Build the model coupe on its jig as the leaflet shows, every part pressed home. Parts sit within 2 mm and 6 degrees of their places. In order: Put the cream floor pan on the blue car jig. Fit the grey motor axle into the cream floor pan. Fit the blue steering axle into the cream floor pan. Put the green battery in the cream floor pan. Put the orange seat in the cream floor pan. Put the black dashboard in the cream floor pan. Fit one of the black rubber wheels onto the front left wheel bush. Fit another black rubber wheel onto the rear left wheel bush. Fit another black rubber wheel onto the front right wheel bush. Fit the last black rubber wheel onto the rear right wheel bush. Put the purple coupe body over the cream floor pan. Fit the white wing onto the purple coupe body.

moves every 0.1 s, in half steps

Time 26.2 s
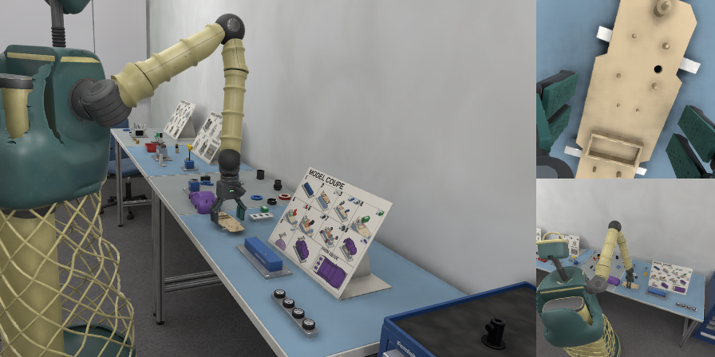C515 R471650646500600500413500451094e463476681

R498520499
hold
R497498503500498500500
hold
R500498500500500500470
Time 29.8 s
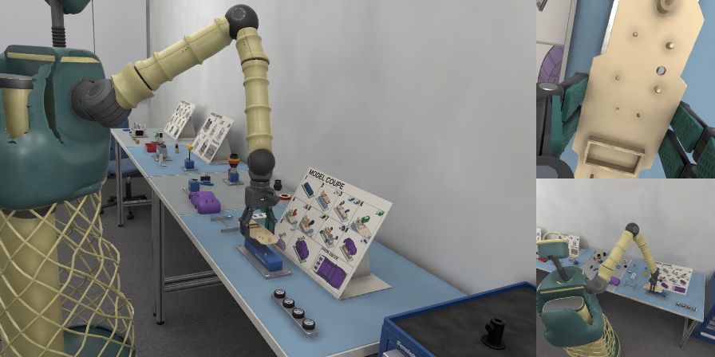C515 R502636584500600500411500454075e478473638

R529508448
R519516461
R510522479
R503522493
R498514500
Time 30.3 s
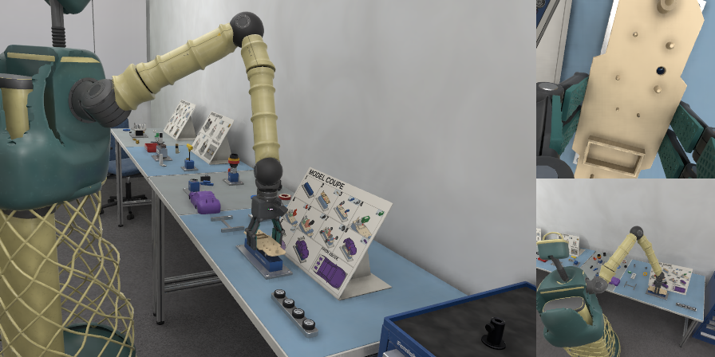C515 R507641575500600500411500455075e482479631

R496504501e504504499
hold
hold
R499496502
hold
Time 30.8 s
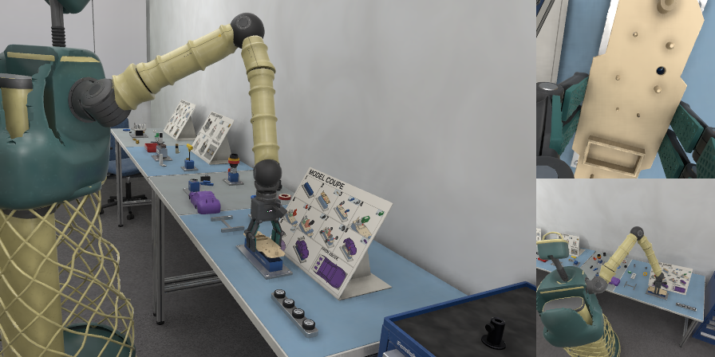C515 R507641575501600500411501455075e483479630

hold
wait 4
R497498503
hold
R498498500
hold
